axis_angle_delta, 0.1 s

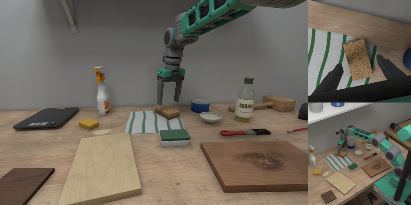R 707 159 952, 12 6 -99, 45 -89 0, 84. Camera 47 280 1150, 95 -8 -30, -9 -100 -1

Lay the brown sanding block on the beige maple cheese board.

position: 0.2 0.5 -3.2; rotation: 0.01 -0.06 1.00 0.8
